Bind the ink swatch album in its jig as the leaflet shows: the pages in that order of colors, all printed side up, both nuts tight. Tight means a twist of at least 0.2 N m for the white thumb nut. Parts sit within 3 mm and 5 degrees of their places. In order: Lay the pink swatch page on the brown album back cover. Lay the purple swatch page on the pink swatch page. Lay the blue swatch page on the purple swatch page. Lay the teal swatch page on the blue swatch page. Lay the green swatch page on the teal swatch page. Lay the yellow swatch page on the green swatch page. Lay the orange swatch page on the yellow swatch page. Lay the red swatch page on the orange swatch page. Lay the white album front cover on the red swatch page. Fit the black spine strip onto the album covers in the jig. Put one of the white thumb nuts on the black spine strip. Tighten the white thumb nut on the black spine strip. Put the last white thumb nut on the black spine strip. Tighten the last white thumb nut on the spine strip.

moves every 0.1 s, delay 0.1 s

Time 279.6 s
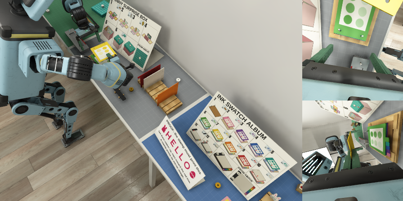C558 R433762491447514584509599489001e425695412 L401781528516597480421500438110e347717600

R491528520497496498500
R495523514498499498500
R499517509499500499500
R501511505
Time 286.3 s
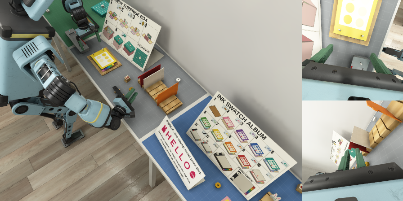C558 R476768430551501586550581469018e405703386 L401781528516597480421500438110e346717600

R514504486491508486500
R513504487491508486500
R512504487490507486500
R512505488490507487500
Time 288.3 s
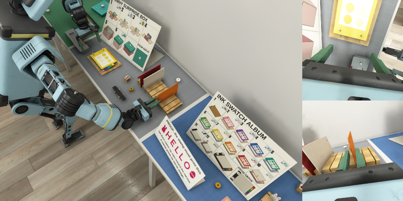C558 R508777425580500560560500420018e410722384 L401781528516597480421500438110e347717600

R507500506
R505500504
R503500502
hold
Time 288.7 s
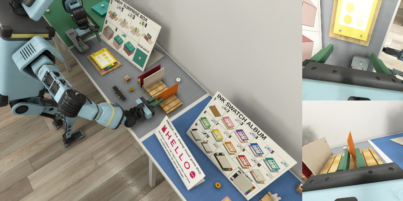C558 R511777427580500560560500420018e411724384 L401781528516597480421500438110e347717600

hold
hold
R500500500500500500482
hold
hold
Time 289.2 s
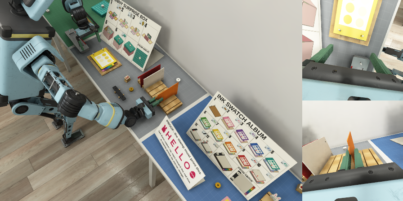C558 R511777427580500560560500420004e411724384 L401781528516597480421500438110e347717600

hold
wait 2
R499496500
R499491500
R499482501
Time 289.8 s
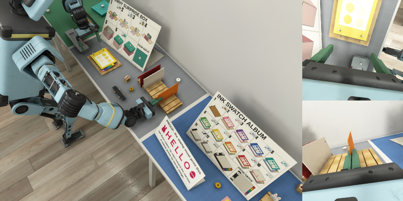C558 R511777427580500560560500420001e411724384 L401781528516597480421500438110e347717600

R499475500
R496466497e488477495
R492460493
R487457490
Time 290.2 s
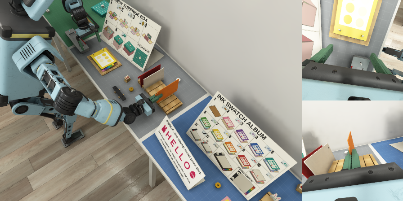C558 R510766427580500560560500420001e408717383 L401781528516597480421500438110e346717600

R484457489
R482458493502498501500
R480463498504496503500
R479477507507493506500
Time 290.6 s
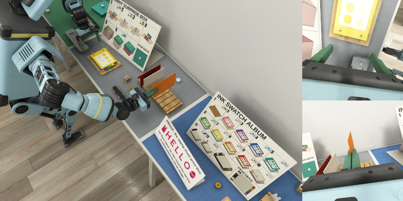C558 R504748423580500561561501420001e399701383 L401781528516597480421500438110e347717600

R478490515509490508500
R478497519510488509500
R479499520510488509500
R479499520509488510500
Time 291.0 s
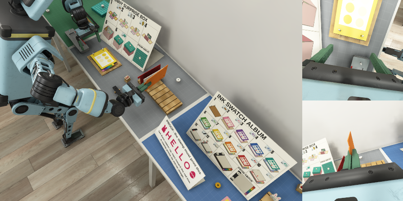C558 R494742428571501571569517430001e395693384 L401781528516597480421500438110e347717600

R479500520508488510500
R479501520508488511500
R479502520508488511500
R480502520507488511500
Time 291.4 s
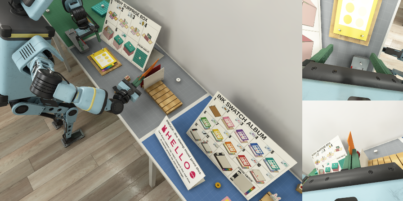C558 R485741436557501582576537446001e396691386 L401781528516597480421500438110e347717600

R481502519507488511500
R481502519506488512500
R481503519506488513500
R481502519505488512500
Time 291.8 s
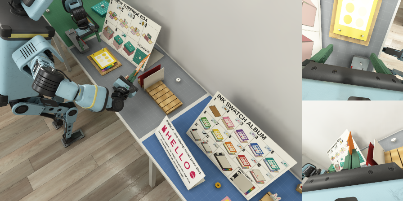C558 R477743445542501591576555465001e398690388 L401781528516597480421500438110e347717600

R480504519504488512500
R480504519504488513500
R480504519504488513500
R480505519503487513500
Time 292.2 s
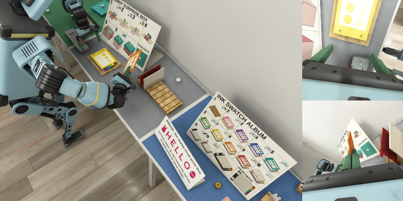C558 R468744453525500597569570482001e401689390 L401781528516597480421500438110e347717600

R481506519502487513500
R481506519501488513500
R481506519500488513500
R481506518499488513500e509505505
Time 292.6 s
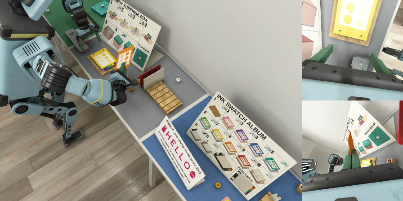C558 R460746461507500600556583496001e405690393 L401781528516597480421500438110e347717600

R482507518499488513500
R482507519498488512500
R482508519497487512500
R482509519496487512500
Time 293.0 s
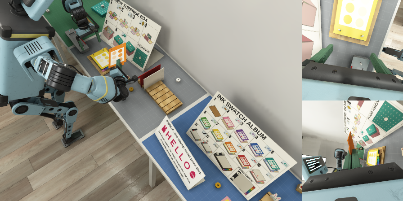C558 R452749469489502599539592503001e409692395 L401781528516597480421500438110e347717600

R482509519495488512500
R481509520493488511500
R481511520493487510500
R481512521492487510500
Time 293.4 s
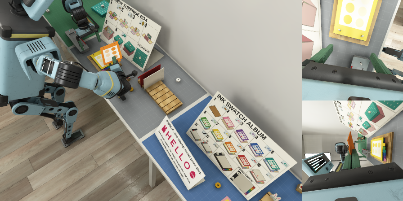C558 R444753478470505595522598501001e415693400 L401781528516597480421500438110e347717600

R482515522491487509500
R481518525491487506500
R480523527491486504500
R482527527492489500500
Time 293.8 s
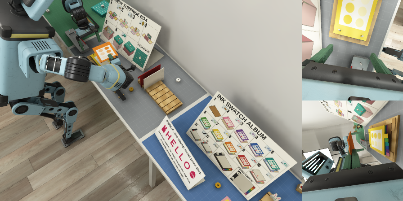C558 R436760488451512586510599492001e423695408 L401781528516597480421500438110e347717600

R485530526494493498500
R490528521496496498500
R496524515
R499517509
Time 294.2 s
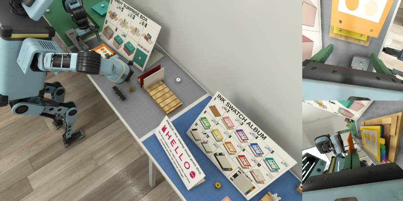C558 R429771498441520578511598484001e431699420 L401781528516597480421500438110e347717600

R500511505500501499500
R500505502
hold
hold
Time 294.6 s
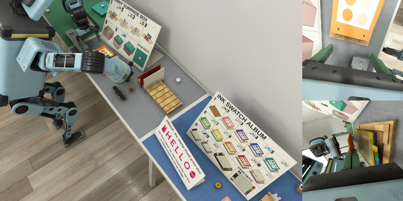C558 R429777501441521578512598484001e434703423 L401781528516597480421500438110e347717600

R501500500
R501501500
R501503500
R500504500
R500504501e501504498
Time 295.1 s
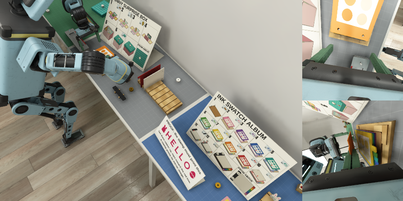C558 R429778501441521578512598484001e434703423 L401781528516597480421500438110e346717600

R500504500
R500505500
R500505500
R500504501
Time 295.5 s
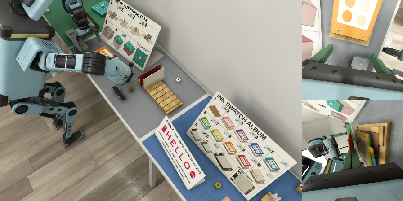C558 R429779501441520578512598484001e434705423 L401781528516597480421500438110e346717600

R500504500
R500503500
hold
hold
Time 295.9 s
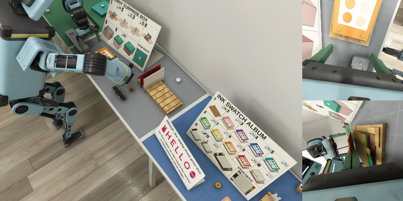C558 R429781501441520578512598484001e435706424 L401781528516597480421500438110e346717600

R500500500500500500527
hold
hold
hold
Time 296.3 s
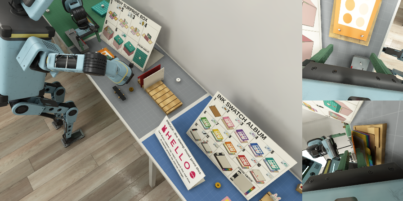C558 R429781501441521578512598484021e435706424 L401781528516597480421500438110e346717600

hold
R501500498498502499500
R502500496496504498500e496488501
R504499493494505496500e493480503
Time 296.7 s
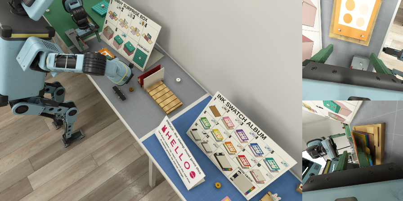C558 R430781501443523579513597482028e435706423 L401781528516597480421500438110e346717600

R505500490493506495500
R507500487492507495500
R508500486492506495500
R507500488495504497500
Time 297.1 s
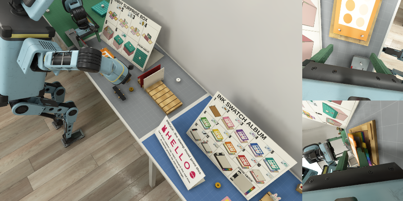C558 R432781496452535581517594470028e431698422 L401781528516597480421500438110e347717600

R505500492497502498500
R502500496
hold
hold
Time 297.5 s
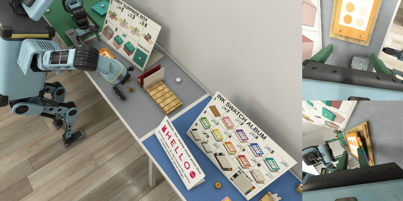C558 R434781493456539580519592465028e428694421 L401781528516597480421500438110e346717600

R500500500
R500499499500500500490
R500496497500503500500
R500493495500506500500
R500490493500509500500
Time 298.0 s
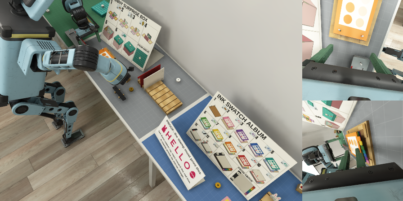C558 R434780493457539581518592465018e428693420 L401781528516597480421500438110e346717600

R500487491501511500500
R503485487501514500500
R506484483502517501500
R508484480504518501500
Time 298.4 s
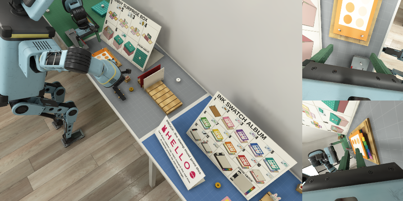C558 R434775489471539587513592463018e421688413 L401781528516597480421500438110e347717600

R510486478505517501500
R513488477507517500500
R515490477508516499500
R515492477508515496500
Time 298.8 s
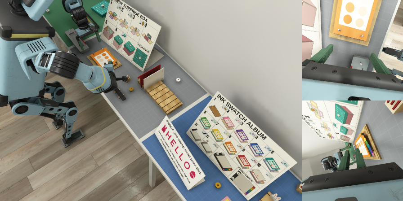C558 R439769479495532595503595468018e411685403 L401781528516597480421500438110e346717600

R516494478508514493500
R516497479508513490500
R516498480507512487500
R515499482504510485500
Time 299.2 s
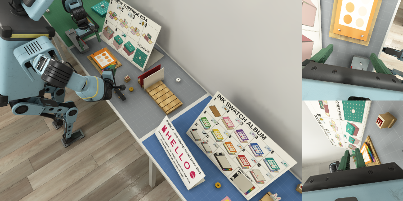C558 R445766470517519597506598479018e405688395 L401781528516597480421500438110e346717600

R514499484503509485500
R513501485501509485500
R512502485500510484500
R512502487499509484500
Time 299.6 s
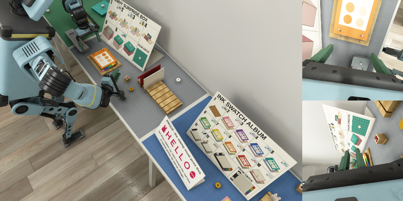C558 R452766462534509594525595481018e403693389 L401781528516597480421500438110e346717600

R511503488498508484500
R511503489496508484500
R510503490495509484500
R509503490493508485500
